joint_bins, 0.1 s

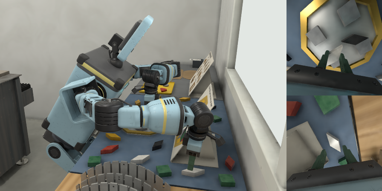R joints 141 58 -109 80 -70 90 27, 551 -410 908, -8 15 -98, -12 -98 -14, 52. L joints 128 10 -83 121 99 -95 111, 326 -15 916, 0 0 -100, 1 100 0, 33. Torso joints 329. Base. Camera 534 -1294 1464, -18 93 -32, 98 19 1

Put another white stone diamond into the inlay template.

128 128 128 128 128 128 128 122 128 127 128 128 128 128 129 55 128 128 128 128
